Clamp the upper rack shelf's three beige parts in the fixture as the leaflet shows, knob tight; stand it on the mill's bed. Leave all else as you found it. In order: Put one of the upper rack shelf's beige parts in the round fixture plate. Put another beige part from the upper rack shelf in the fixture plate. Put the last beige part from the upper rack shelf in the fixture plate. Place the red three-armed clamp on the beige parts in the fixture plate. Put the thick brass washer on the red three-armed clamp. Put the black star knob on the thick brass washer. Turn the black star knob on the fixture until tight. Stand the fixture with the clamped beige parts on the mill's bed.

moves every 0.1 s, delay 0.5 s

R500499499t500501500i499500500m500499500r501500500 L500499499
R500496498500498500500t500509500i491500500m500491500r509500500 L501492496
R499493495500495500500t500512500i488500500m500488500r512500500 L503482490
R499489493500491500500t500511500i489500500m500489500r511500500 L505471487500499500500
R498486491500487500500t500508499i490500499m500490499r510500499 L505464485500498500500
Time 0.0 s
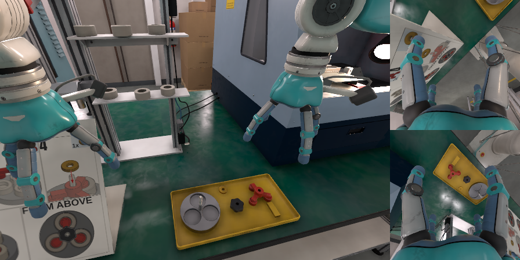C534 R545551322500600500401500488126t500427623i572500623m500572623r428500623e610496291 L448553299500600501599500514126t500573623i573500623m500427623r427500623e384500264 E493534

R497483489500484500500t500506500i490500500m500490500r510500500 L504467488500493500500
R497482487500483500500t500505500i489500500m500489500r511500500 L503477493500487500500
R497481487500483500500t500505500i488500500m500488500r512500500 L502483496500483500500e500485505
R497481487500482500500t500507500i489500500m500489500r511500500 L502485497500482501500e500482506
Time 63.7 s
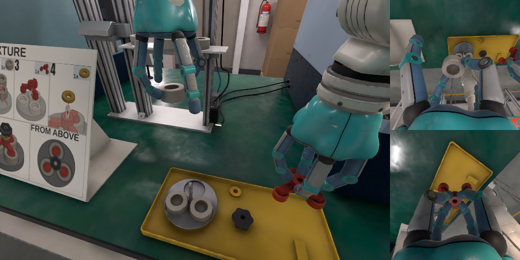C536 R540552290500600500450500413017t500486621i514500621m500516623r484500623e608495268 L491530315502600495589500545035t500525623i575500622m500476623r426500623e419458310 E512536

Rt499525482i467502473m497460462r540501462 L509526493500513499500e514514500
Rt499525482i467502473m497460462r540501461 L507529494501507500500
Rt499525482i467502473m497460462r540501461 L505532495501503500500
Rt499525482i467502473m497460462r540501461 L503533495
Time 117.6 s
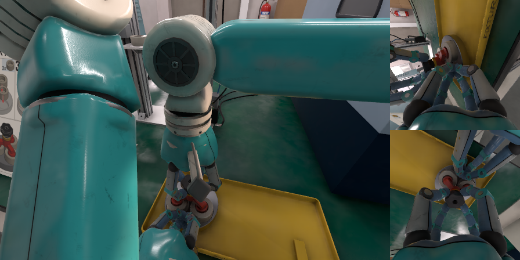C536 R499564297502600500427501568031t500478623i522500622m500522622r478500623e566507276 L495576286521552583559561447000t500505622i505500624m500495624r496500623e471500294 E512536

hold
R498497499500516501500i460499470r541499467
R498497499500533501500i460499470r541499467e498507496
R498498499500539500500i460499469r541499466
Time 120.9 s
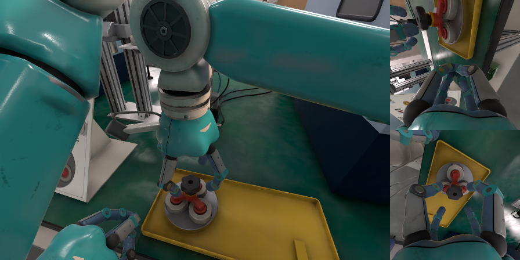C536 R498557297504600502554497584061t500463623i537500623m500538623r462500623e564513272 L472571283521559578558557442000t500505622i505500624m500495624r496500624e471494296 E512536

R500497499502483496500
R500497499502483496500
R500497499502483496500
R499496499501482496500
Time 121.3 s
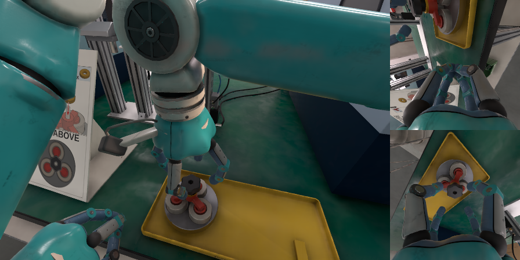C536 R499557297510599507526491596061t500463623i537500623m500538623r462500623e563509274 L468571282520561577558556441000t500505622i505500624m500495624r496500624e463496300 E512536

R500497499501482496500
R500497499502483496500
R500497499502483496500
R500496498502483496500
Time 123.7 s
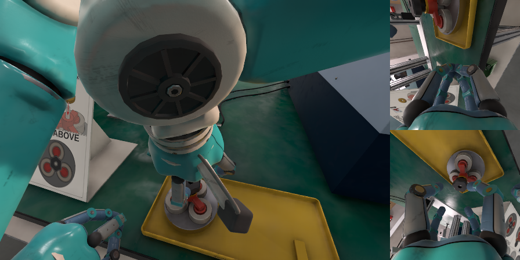C536 R499552296506591541403496522061t500463623i537500623m500538623r462500623e566489282 L468571282520561577558556441000t500505622i505500624m500495624r496500624e463496300 E512536

hold
hold
R499508501
R498517502500501500500
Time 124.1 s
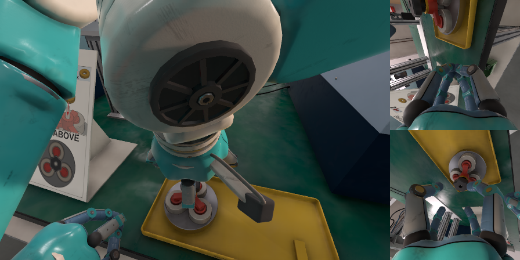C536 R499552296502590544400500505061t500463623i537500623m500538623r462500623e567486283 L468571282520561577558556441000t500505622i505500624m500495624r496500624e463496300 E512536

R498518501
R498515500501501500500
R499511500501501500500
R500509500
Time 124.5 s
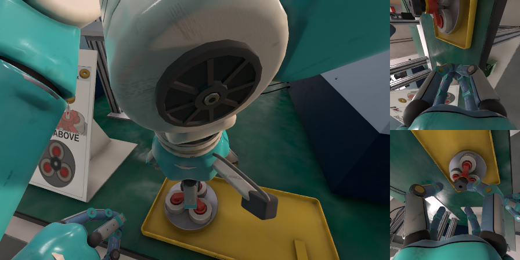C536 R499552296501590544400500502061t500463623i537500623m500538623r462500623e568486283 L468571282520561577558556441000t500505622i505500624m500495624r496500624e463496300 E512536

R500507500
R500506499
R499503499
hold
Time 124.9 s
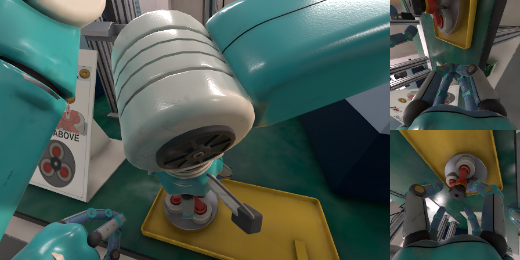C536 R498561297502590544400500504061t500463623i537500623m500538623r462500623e566491282 L468571282520561577558556441000t500505622i505500624m500495624r496500624e463496300 E512536

hold
hold
R500499499t500505500i495500500m500495500r505500500
R500500499
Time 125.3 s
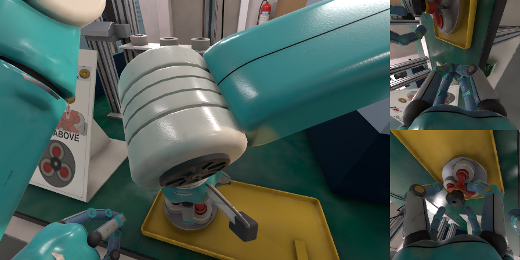C536 R498564297502590544400500504061t500463623i537500623m500538623r462500623e565493281 L468571282520561577558556441000t500505622i505500624m500495624r496500624e463496300 E512536

Rt500505500m500495500r505500500
Rt500505500i496500500m500495500r505500500
Rt500505500i496500500m500495500r505500500
Rt500505500i496500500m500495500r505500500
Rt500505500i496500500m500495500r505500500
Rt500505500i496500500m500495500r505500500
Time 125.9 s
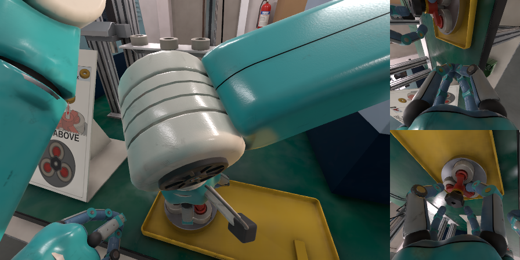C536 R498564297502590544400500504054t500467623i534500623m500534623r466500623e565494281 L468571282520561577558556441000t500505622i505500624m500495624r496500624e463496300 E512536

Rt500505500i496500500m500495500r505500500
Rt500499500i496500500m500495500r505500500
Rt500499500i496500500m500495500r501500500
Ri496500501m500500499
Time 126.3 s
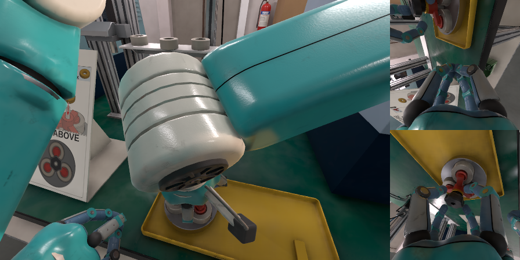C536 R498564297502590544400500504044t500472623i530500623m500529623r471500623e565494281 L468571282520561577558556441000t500505622i505500624m500495624r496500624e463496300 E512536

Ri496500500m500500499
Ri495500500
Ri494500500
Rt500507497i491500496m500491497r510500496
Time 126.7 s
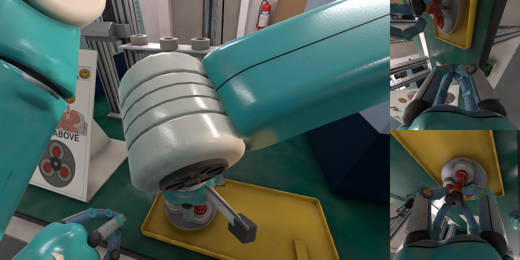C536 R498564297502590544400500504036t500475623i526500623m500525623r475500624e565494281 L468571282520561577558556441000t500505622i505500624m500495624r496500624e463496300 E512536

Rt500519491i475500485m500474487r528500486
Rt500528484i464500473m500463476r539500474
Rt500527484i464500472m500464474r538500473
Rt500530480i460500466m500461469r541500468
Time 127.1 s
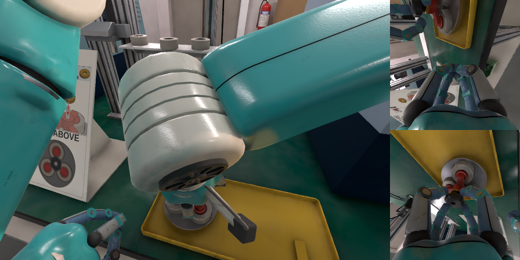C536 R498564297502590544400500504035t500475623i520500624m500524623r475500623e565494281 L468571282520561577558556441000t500505622i505500624m500495624r496500624e463496300 E512536

R500496500
R500493500r541500469
R500489500t500529481e499493502
R500485499e500489503
R501482498
R504479498
R509481498
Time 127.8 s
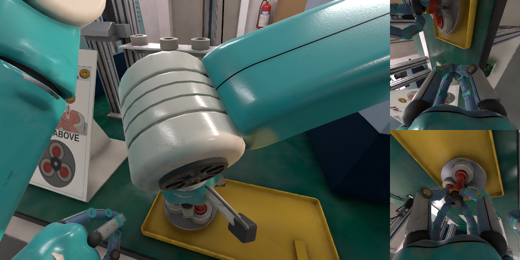C536 R498564297502590543400500504031t500477622i519500623m500522622r478500622e565493281 L468571282520561577558556441000t500505622i505500624m500495624r496500624e463496300 E512536

R513484499
R516488499
R516489498
R516490497
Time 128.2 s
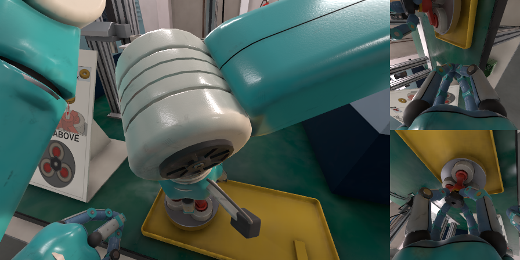C536 R499560297502590544400500504031t500477622i519500623m500522622r478500622e567489282 L468571282520561577558556441000t500505622i505500624m500495624r496500624e463496300 E512536

R516489498
R516489498
R516489498
R516490498m501461469r540500470
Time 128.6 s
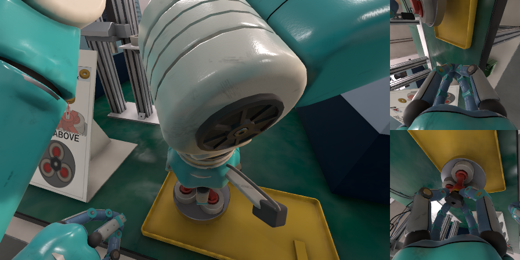C536 R504556297502590544400500504031t500477622i519500623m500522622r478500622e571487282 L468571282520561577558556441000t500505622i505500624m500495624r496500624e463496299 E512536

R517490498m501461469
R517489498m501461469
R516489498m501461469
R516489498m502461469
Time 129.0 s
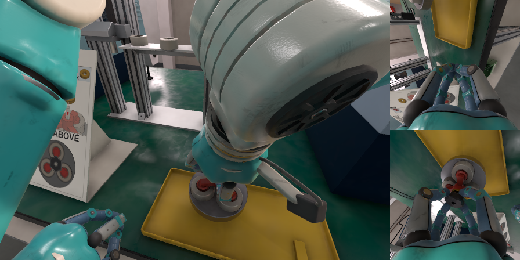C536 R512553296502590544400500504031t500477622i519500623m500522622r478500622e581484282 L468571282520561577558556441000t500505622i505500624m500495624r496500624e463496299 E512536

R516490498m502461469
R516489498m502461468
R516489498m502461468
R516489498m502461468
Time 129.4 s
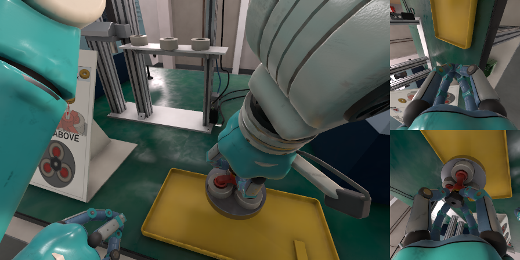C536 R519551296502590544400500504031t500477622i519500623m500522622r478500622e586482281 L468571282520561577558556441000t500505622i505500624m500495624r496500624e463496299 E512536

R516489498m502461469e516490494
R515490499m502461468e515490494
R514490498m502461468e513491494
R512491498m502461468e512493494
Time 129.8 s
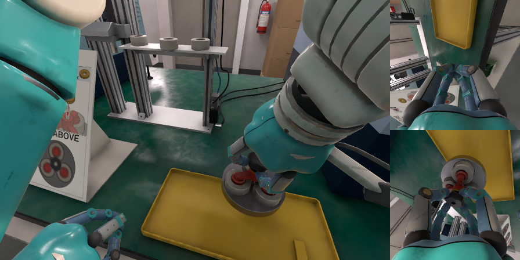C536 R526548296502590544400500504031t500477622i519500623m500522622r478500622e594479279 L468571282520561577558556441000t500505622i505500624m500495624r496500624e463496299 E512536

R510492498m502461468e510493495
R508492498m502461468r539500471e508493496
R505493498m502461468e505496497
R502494498m503461468e503495499
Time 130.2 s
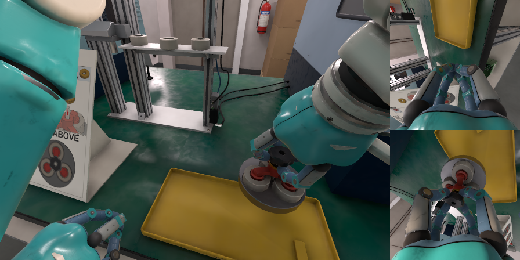C536 R533545296502590544400500504031t500477622i519500623m500522622r478500622e601476276 L468571282520561577558556441000t500505622i505500624m500495624r496500624e463496300 E512536

Rm503461468
R500495499m503461468
Rm503461468
Rm503461468
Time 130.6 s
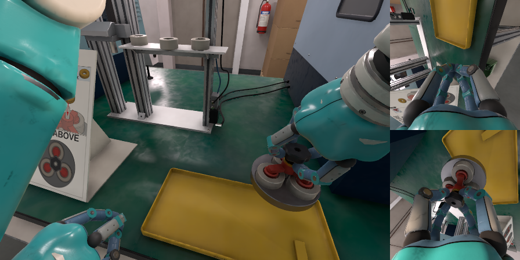C536 R538543296502590544400500504031t500477622i519500623m500522622r478500622e606473274 L468571282520561577558556441000t500505622i505500624m500495624r496500624e463496299 E512536

Ri460500465m503460468
Rm503460468 E492496
Rm503460468 E468485
Rm503460468 E435469
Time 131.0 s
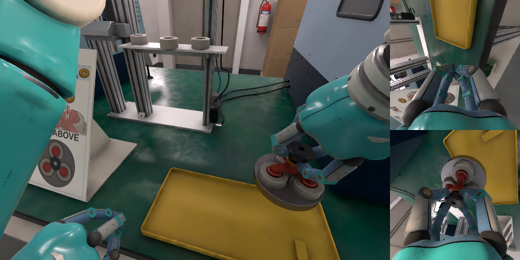C536 R539543296502590544400500504031t500477622i519500623m500522622r478500622e606472274 L468571282520561577558556441000t500505622i505500624m500495624r496500624e463496300 E512536

Rm503460467 E403454
Rm503460467 E382444
Rm503460468r539500472 E376441
Rm503460468 E387446
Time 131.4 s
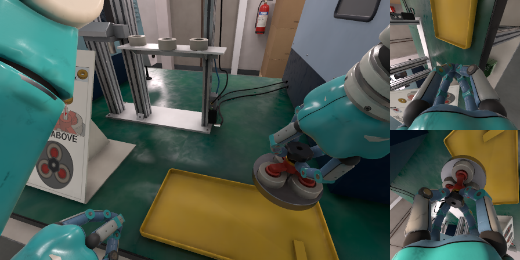C536 R537543296501590544400500502031t500477622i519500623m500522622r478500622e605473276 L467571282518561577559556442000t500505622i505500624m500495624r496500624e461496299 E511536

Rt501529481m503460467 E415459
R501495498t501529481m503460467 E450476
Rt501529481m503460467
Rt501529481m503460467
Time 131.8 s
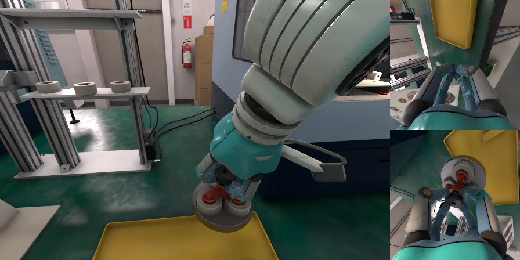C523 R501548305480590539411500455031t500477622i519500623m500522622r478500622e571478318 L446576259480561577579556476000t500505622i505500624m500495624r496500624e433501272 E483522

Rt501529481m503460467
Rt501529481m503460467
Rt501529481m503460467
Rt501529481m503460467
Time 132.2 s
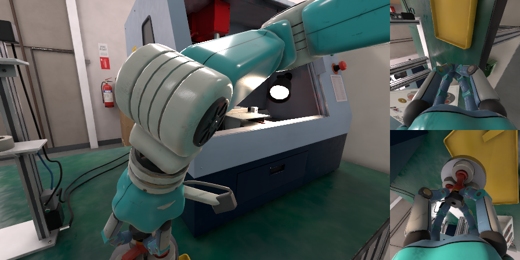C515 R479552302470590532427500431031t500477622i519500623m500522622r478500622e542481335 L439579242459561568583556500000t500505622i505500624m500495624r496500624e423504250 E466514

R501494499t501529481m503460467
R502493499500500500500t501529481m503460467r538500473
R503490500t501529481m503460467
R503487501t501529481m504460467
R504485502500499500500t501529481m504460467
R505483502t501529481m504460467
R506480503500499500500t501529481m504460467
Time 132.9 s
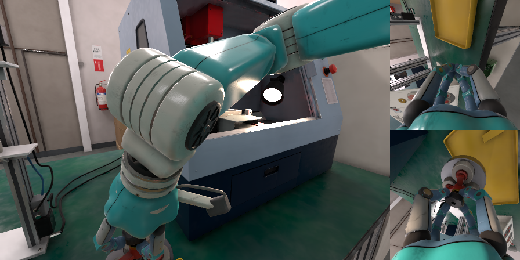C514 R478552302470590532428500431031t500477622i519500623m500522622r478500622e541481335 L439580241458561567583556501000t500505622i505500624m500495624r496500624e423505250 E466514

R507478503501498500500t501529481i460500466m504460467
R508477504m504460467
R507477504500499501500t501529481i460500465m504460466
R507477504500499501500i460500466m504460467
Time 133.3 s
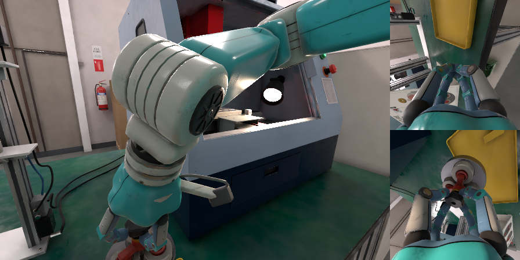C514 R479549303470590531428500430031t500477622i519500623m500522622r478500622e543479336 L439580241458561567583556501000t500505622i505500624m500495624r496500624e423504250 E466514

R507477504500498500500t501529481i460500465m504460467r538501474
R507476504i461500467m504460467
R508476504500499500500i460500466m504460467
R508477504500499500500t501529481m504460466
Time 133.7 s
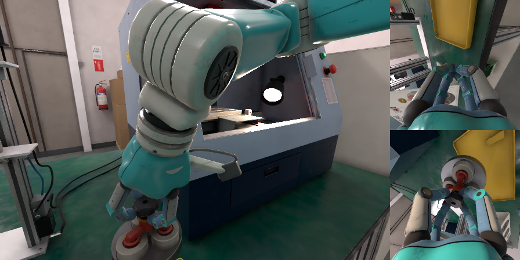C514 R482541305469590531430501429031t500477622i519500623m500522622r478500622e548473336 L439580241458561567583556501000t500505622i505500624m500495624r496500624e423505250 E466514

R507477505501498500500t501529481m504460466
R507477504t501529481m504460466
R507476504500499500500t501529481m504460466
R508477504500499500500t501529481i460500465m504460466
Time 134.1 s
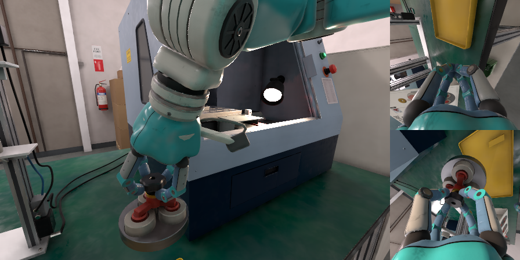C514 R485532307468590530432500427031t500477622i519500623m500522622r478500622e556465337 L439580241458561567583556501000t500505622i505500624m500495624r496500624e423505250 E466514

R507477505500499501500t501529481m504460466
R507477505500498500500t501529481m504460466
R508477505t501529481i460500466m504460466r537501475
R509478505501499500500t501529481m504460466e517487494
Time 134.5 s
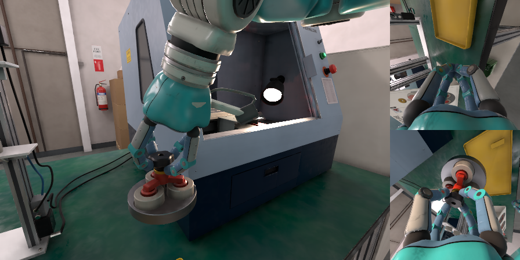C514 R488524310468590529433500426031t500477622i519500623m500522622r478500622e563459336 L439580241458561567583556501000t500505622i505500624m500495624r496500624e423505250 E466514

R510478506501498501500t501529481i460500465m504460466e520489493
R510479506t501529481m504460466e521491493
R512480507500499500500t501529481m504460466e520492492
R512481508500499500500t501529481i461500466m504460466e521493492
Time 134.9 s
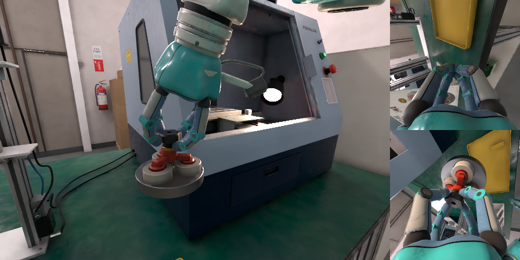C514 R491517312467590528435500424031t500477622i519500623m500522622r478500622e568456334 L439580241458561567583556501000t500505622i505500624m500495624r496500624e423505250 E466514

R513483509t501529481m504460466e521496492
R514485510t501529481i460500465m504460466e520497491
R515486510500501500500t501529481m504460466e521497491
R516487510500502500500t501529482m504460466e521499491
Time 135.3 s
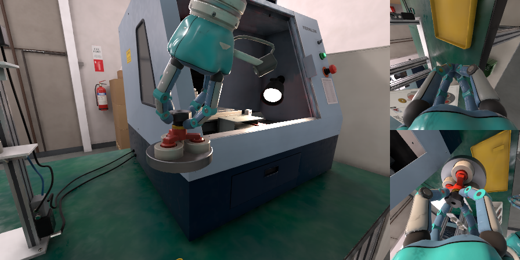C514 R495510315466590528436500423031t500477622i519500623m500522622r478500622e577452332 L439580241458561567583556501000t500505622i505500624m500495624r496500624e423505250 E466514

R516489511501502500500t501529482i460500466m504460466r537501476e520500491
R516491511501502500500t501529481i460500465m505460466e519499490
R516492511t501529482m505460466e519499489
R517493511500502500500t501529481m505460465e519500489
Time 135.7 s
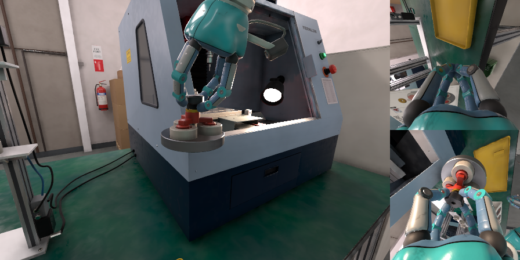C514 R500504320466590527437500422031t500477622i519500623m500522622r478500622e586450329 L439580241458561567583556501000t500505622i505500624m500495624r496500624e423505250 E466514

R517494511t501529481m505460465e518500489
R517495511500502500500t501529482m505460466
R516494511t501529482m505460466r536501476
R516494511501502500500t501529482m505460466
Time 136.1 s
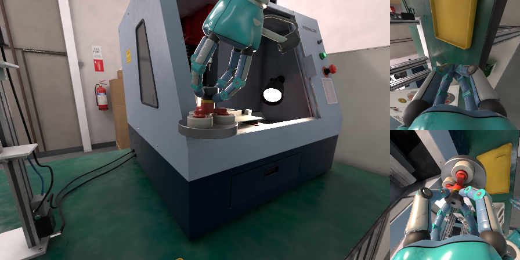C514 R507502325467590529435500424031t500477622i519500623m500522622r478500622e595450325 L439580241458561567583556501000t500505622i505500624m500495624r496500624e423505250 E466514

R516494511t501529482m505460466
R517494511500502500500t501529481m505460466
R517494512t501529481m505460466
R516494512501502500500t501529481m505460465
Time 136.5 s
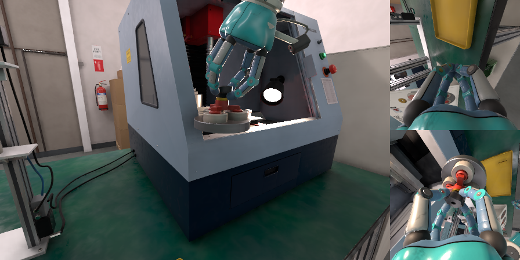C514 R515501331468590529433500426031t500477622i519500623m500522622r478500622e605451319 L439580241458561567583556501000t500505622i505500624m500495624r496500624e423505250 E466514

R515494512t501529482m505460466
R515494512500501500500t501529481m505460465
R514494513500502500500t501529481m505460465
R513494514500502500500t501529481m505460465
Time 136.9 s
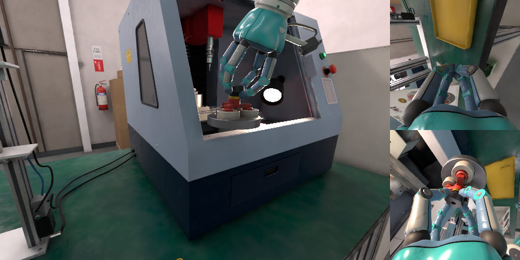C514 R521501336469590530431500427031t500477622i519500623m500522622r478500622e609452316 L439580241458561567583556501000t500505622i505500624m500495624r496500624e423505250 E466514

R513494515501502500500t501529481m505460465
R512494515501502500500t501529482m505460466
R511494515500502500500t501529482m505460466
R510495516500502500500t501529482m505460466r536501477
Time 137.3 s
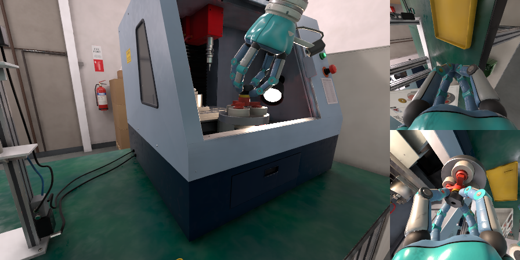C514 R528500343469590531430500429031t500477622i519500623m500522622r478500622e615453311 L439580241458561567583556501000t500505622i505500624m500495624r496500624e423505250 E466514

R510495516501503500500t501529482m505460466
R509494517501505500500t501529482m505460466
R507494517500505500500t501529482m505460466
R506495517500505500500t501529481m505460465
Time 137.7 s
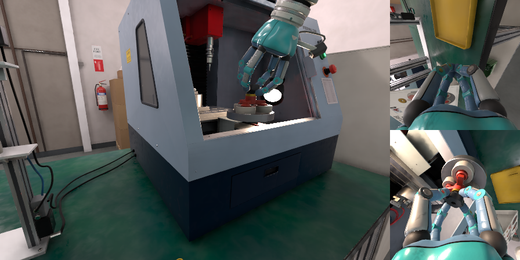C514 R532500350470590532428501431031t500477622i519500623m500522622r478500622e617453309 L439580241458561567583556501000t500505622i505500624m500495624r496500624e423505250 E466514

R505495517501506500500t501529481m505460465
R505495518501506500500t501529481m505460465r535501477
R503495518500505500500t501529481m505460465
R503495518500505500500t501529481m505460465
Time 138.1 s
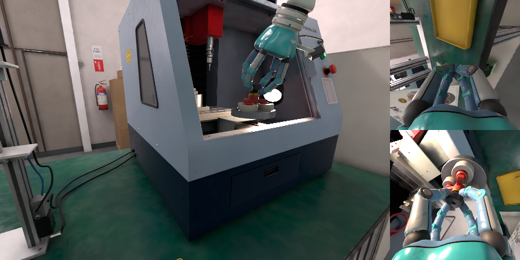C514 R537500359472590534424501435031t500477622i519500623m500522622r478500622e616453310 L439580241458561567583556501000t500505622i505500624m500495624r496500624e423505250 E466514

R502494518501505500500t501529481m505460465
R501494518501505500500t501529481m505460465
R500495518501505500500t501529481m505460465
R500495518500505500500t501529481m506460465
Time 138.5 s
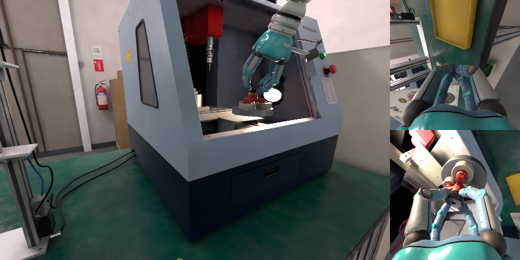C514 R538500366475590536419501441031t500477622i519500623m500522622r478500622e615454312 L439580241458561567583556501000t500505622i505500624m500495624r496500624e423505250 E466514

R500495518500505500500t501529481m506460465e489498508
R500494517501505500500t501529482m506460466
R499494517501505501500t501529481m506460465
R499495517501505500500t501529481m506460465r535501478
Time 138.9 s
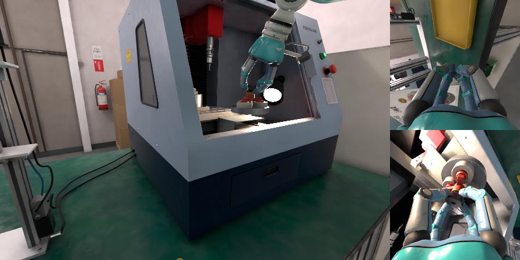C514 R539500377478590538415501448031t500477622i519500623m500522622r478500622e610455317 L439580241458561567583556501000t500505622i505500624m500495624r496500624e423505250 E466514

R500495516501504500500t501529482m506460466
R500494514500504500500t501529481i460500466m506460465
R500494511500503500500t501529481m506460465
R499494508501503500500t501529482m506460465
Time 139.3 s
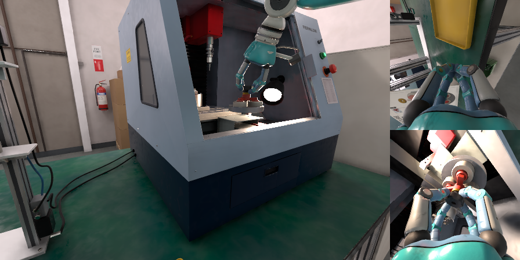C514 R539500384480590539411500454031t500477622i519500623m500522622r478500622e606454319 L439580241458561567583556501000t500505622i505500624m500495624r496500624e423505250 E466514

R500494505t501529481m506460465
R500494503t501529481m506460465
Rt501529481m506460465
Rt501529481m506460465
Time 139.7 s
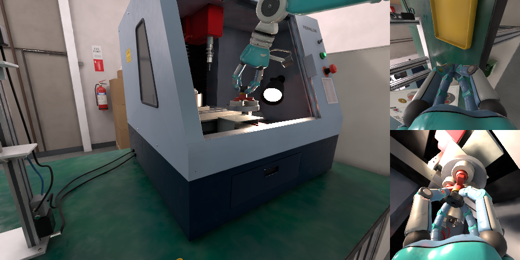C514 R538501393483590540408500461031t500477622i519500623m500522622r478500622e601456324 L439580241458561567583556501000t500505622i505500624m500495624r496500624e423505250 E466514

R501494497500501500500t501529481m506460465
Rt501529481i461500466m506460465
Rt501529481m506460465r534501478
Rt501529481m506460465
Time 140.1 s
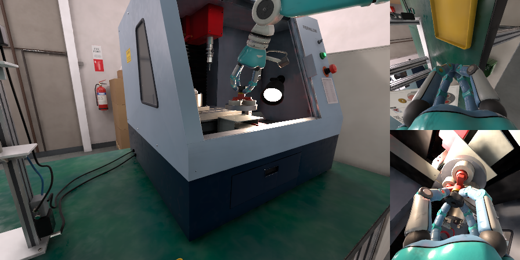C514 R538501396484590541407500463031t500477622i519500623m500522622r478500622e599456325 L439580241458561567583556501000t500505622i505500624m500495624r496500624e423505250 E466514

Rt501529482m506460465
R500493497t501529482m506460465r534501479
Rt501529482m506460465
R501493497t501529482m506460465
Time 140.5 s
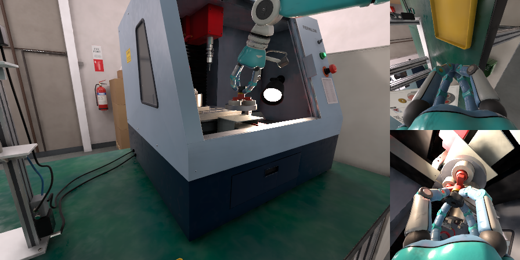C514 R538501396484590541407500463031t500477622i519500623m500522622r478500622e599456325 L439580241458561567583556501000t500505622i505500624m500495624r496500624e423505250 E466514

Rt501529482i460500466m506460465
Rt501529482m506460465
Rt501529482m506460465
R499494499t501529481m506460465
R498494501t501529481m506460465
R496494504501501500500t501529482m506460465
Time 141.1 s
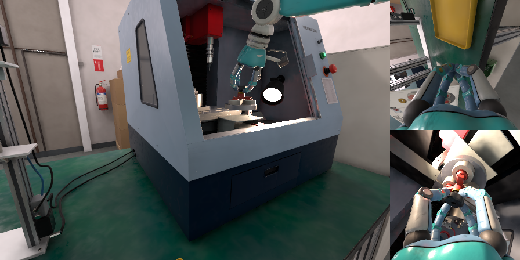C514 R538500396484590541407500463031t500477622i519500623m500522622r478500622e599456325 L439580241458561567583556501000t500505622i505500624m500495624r496500624e423505250 E466514

R494494507501502500500t501529482m506460465
R493494511500503500500t501529482m506460465
R492494513500503500500t501529481m506460465
R491494514501504500500t501529481m506460465
R490493514501504500500t501529481m506460464
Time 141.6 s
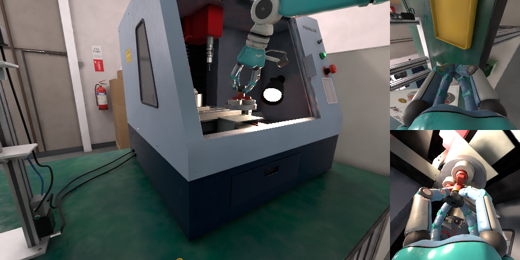C514 R538500397484590541407500464031t500477622i519500623m500522622r478500622e598456326 L439580241458561567583556501000t500505622i505500624m500495624r496500624e423505250 E466514

R490493514501503500500t501529482m506460465
R491493514501503500500t501529482m507460465
R491494514501504500500t501529482m507460465r533501480e478500507
R491494513501504500500t501529482i461500467m507460465e477500507
